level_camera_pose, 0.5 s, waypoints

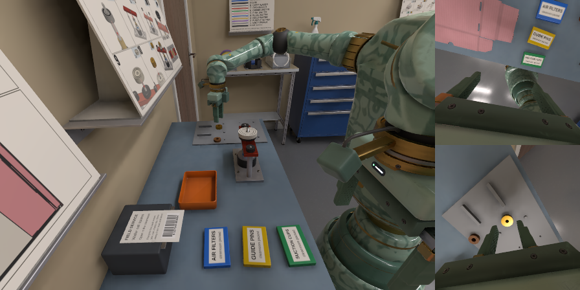R -12 376 834, 0 100 0, 39 0 92, 40. L 183 246 168, 0 100 0, -1 0 100, 110. Base. Camera 434, -2 53 85, 100 4 0
R497594459500600500539500592040 L546562292500600500499500600110 B500500500

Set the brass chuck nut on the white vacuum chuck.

R497604458499600500539500592040
